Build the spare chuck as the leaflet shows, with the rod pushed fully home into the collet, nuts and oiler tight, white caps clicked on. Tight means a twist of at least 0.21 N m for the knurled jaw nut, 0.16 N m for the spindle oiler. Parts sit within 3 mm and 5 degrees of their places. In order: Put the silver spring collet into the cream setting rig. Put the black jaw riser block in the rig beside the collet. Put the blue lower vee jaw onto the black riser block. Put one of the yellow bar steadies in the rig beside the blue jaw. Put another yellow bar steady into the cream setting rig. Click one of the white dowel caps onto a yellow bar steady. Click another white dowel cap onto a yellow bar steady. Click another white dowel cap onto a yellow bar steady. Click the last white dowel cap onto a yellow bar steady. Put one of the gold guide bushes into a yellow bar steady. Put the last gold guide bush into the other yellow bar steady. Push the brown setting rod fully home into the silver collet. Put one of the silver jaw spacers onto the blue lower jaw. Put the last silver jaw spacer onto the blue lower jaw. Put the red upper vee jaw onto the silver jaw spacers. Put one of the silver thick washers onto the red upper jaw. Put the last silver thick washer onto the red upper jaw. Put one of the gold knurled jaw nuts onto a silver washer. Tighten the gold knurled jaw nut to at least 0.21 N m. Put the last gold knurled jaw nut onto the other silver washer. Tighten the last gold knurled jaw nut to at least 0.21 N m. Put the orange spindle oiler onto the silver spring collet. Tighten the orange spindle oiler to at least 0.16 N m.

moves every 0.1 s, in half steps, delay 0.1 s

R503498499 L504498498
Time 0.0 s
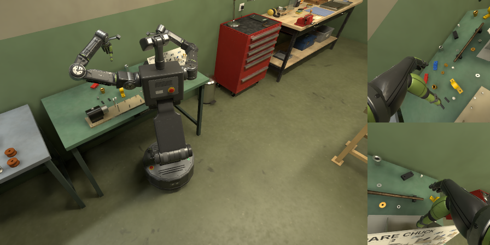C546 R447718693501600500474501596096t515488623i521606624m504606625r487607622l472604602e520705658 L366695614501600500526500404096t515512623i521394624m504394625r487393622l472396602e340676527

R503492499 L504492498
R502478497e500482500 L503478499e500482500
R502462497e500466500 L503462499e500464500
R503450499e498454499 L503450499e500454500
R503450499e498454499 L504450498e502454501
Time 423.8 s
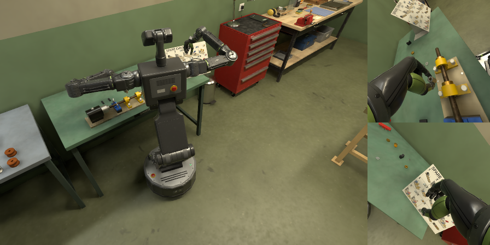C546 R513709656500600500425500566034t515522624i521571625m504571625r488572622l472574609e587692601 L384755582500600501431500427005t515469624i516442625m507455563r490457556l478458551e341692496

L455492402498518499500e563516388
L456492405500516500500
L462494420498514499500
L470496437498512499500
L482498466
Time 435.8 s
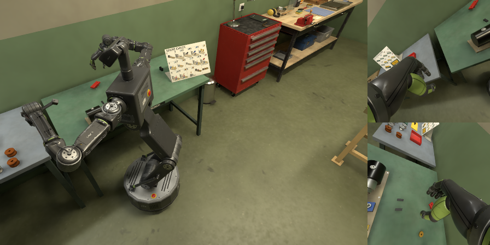C546 R337720611500600498402500480059t515510624i521584625m504584625r488584622l472586609e429695638 L314710444500600500575500434014t515473624i515433625m506457574r490460566l479461559e381687376

R450560557498522500500
R452560555498522500500
R452564555498520500500
R452566555498520502500
R454566554500520502500
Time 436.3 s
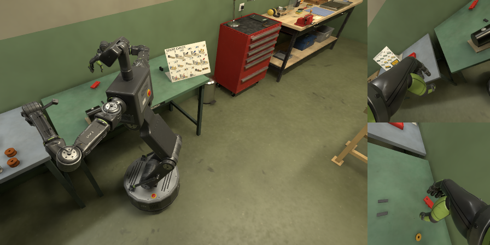C546 R323738626500600495400500499060t515509624i521584625m504584625r488584622l472587609e421701637 L314710444500600500575500434014t515473624i515433625m506457574r490460566l479461559e381687376

R453568552500518500500
R453568548498518500500
R454570548498518502500
R454570548500518502500
R454570548500518502500
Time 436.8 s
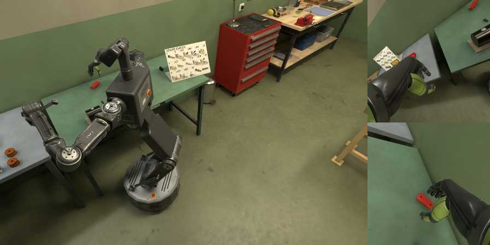C546 R311755639499600494401500515060t515509624i521584625m504584625r488584622l472587609e409711633 L314710444500600500575500434014t515473624i515433625m506457574r490460566l479461559e381687376

R456568545498518502500e444526475
R463556538498516500500
R471540528500512502500
R486522513
R496504503
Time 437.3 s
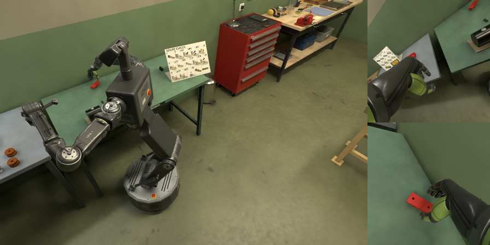C546 R301771649498600493404500528060t515509624i521584625m504584625r488584622l472587609e398716627 L314710444500600500575500434014t515473624i515433625m506457574r490460566l479461559e381687376

hold
hold
hold
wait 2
R502496500
hold
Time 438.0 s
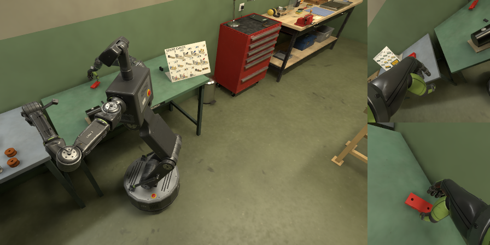C546 R301771649498600493404500528060t515509624i521584625m504584625r488584622l472587609e398716627 L314710444500600500575500434014t515473624i515433625m506457574r490460566l479461559e381687376

R500496498
R500496498
hold
hold
R501524496500502500500
R500548492
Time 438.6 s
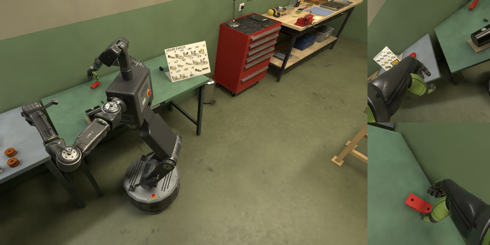C546 R300773649498600493404500528060t515509624i521584625m504584625r488584622l472587609e397717626 L314710444500600500575500434014t515473624i515433625m506457574r490460566l479461559e381687376

R500554492
R501542494
R503526495
hold
hold
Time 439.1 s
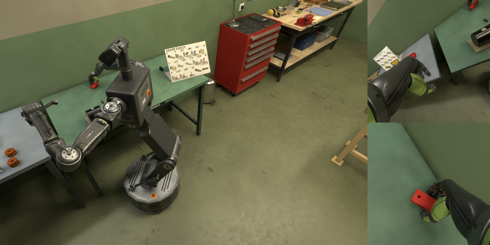C546 R300783648498600493404500529060t515509624i521584625m504584625r488584622l472587609e396721624 L314710444500600500575500434014t515473624i515433625m506457574r490460566l479461559e381687376

Rt500507500i500495500m500495500r500495500l500495500
hold
Rt500506500i500495500m500495500r500495500l500495500
Rt500504500i500495500m500495500r500495500l500495500
Rt500504500i500495500m500495500r500495500l500495500
Ri500495500m500495500r500495500l500495500
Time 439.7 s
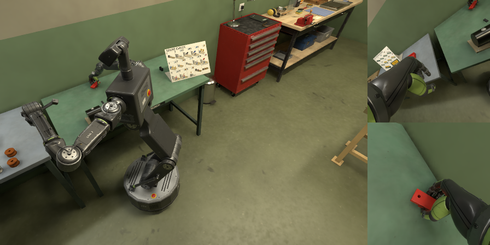C546 R300783648498600493404500529045t515517624i521577625m505577626r488577622l472578609e396721624 L314710444500600500575500434014t515473624i515433625m506457574r490460566l479461559e381687376

Rt500504500i500495500m499495500r500495500l500495500
Rt500504500i500498500m499498500r500495500l500495500
Rt500504500i500501500m500500499r500501500l500495500
Rt500505499i500497499m500498499r500499500
Rt501517496i500490498m500494498r500497499
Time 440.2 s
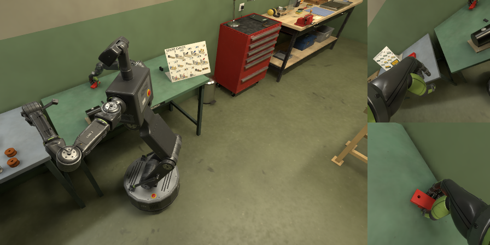C546 R300783648498600493404500529038t515521625i521574625m504574625r488573622l472571609e396721624 L314710444500600500575500434014t515473624i515433625m506457574r490460566l479461559e381687376

Rt502527492i500484497m500490498r500496499
Rt503529490i499483496r500495499
Rt503530490i499483496m501490497l500498500
Rm501490497
hold
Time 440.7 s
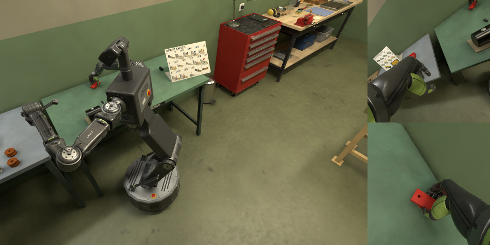C546 R300783648498600493404500529034t516523624i521572625m504572625r488572622l472568609e396721624 L314710444500600500575500434014t515473624i515433625m506457574r490460566l479461559e381687376

hold
R502472500
R500446500
R498422500
R502408498
R504404499t500529490i500482495
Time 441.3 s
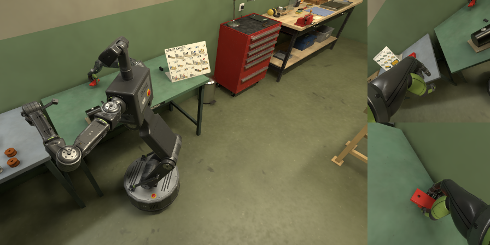C546 R300772648498600493404500529034t516523624i521572625m504572625r488571622l472568609e398716627 L314710445500600500575500434014t515473624i515433625m506457574r490460566l479461559e381687376

R502410498
R500426498e493470507
R500444500e493474505
R502468500
hold
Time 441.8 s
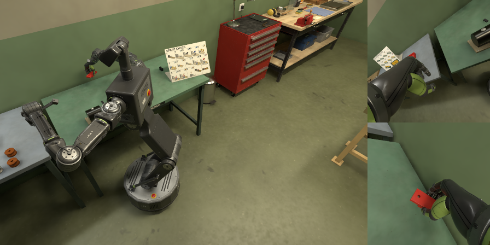C546 R300753648498600493404500529034t516523624i521572625m504572625r488572622l472568609e398709629 L314710444500600500575500434014t515473624i515433625m506457574r490460566l479461559e381687376

hold
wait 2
B500500499
B502503491
B504508476
B507514459
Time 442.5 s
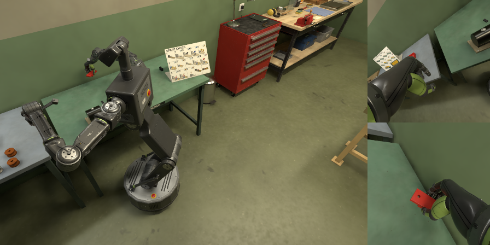C546 R302753650498600493405500531034t516523624i521572625m504572625r488572622l472568609e401709629 L312709446500600500574500432014t515473624i515433625m506457574r490460566l479461559e376687376

B509518446
B511520438
B512521435
B511520438
B509517445
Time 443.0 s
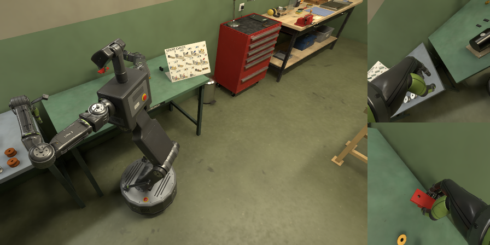C546 R329753665497600494414500551034t516523624i521572625m504572625r488572622l472568609e422709623 L294710464500600500557500418014t515473624i515433625m506457574r490460566l479461559e340687382

B507514457
B505509473
B502503490
hold
hold
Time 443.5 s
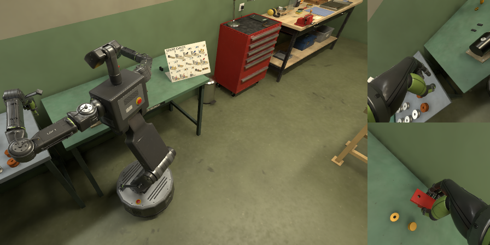C546 R344753670496600494420500560034t516523624i521572625m504572625r488572622l472568609e430709619 L287710474500600500548500412014t515473624i515433625m506457574r490460566l479461559e327687387

hold
hold
Rt500530490r501495499
hold
hold
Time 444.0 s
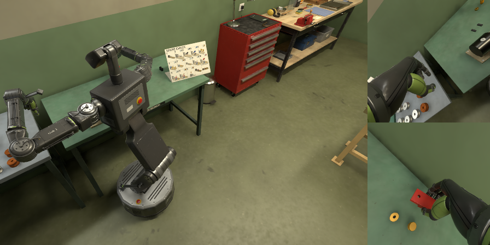C546 R344753671496600494420500560034t515523624i521572625m504572625r488572622l472568609e430709619 L287710475500600500548500412014t515473624i515433625m506457574r490460566l479461559e327687387

hold
R505494492500498500500
R510492466500488500500
R517488436500478500500
R524486413501470502500
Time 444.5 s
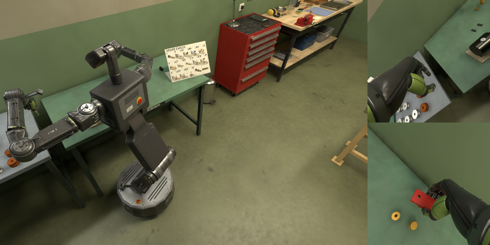C546 R346752664496600494415500553034t515523624i521572625m504572625r488572622l472568609e436709619 L287710475500600500548500412014t515473624i515433625m506457574r490460566l479461559e327687387

R526484400501466502500
R527484395500464500500
R526486393499462498500
R524488394500462500500
R524488394500462500500
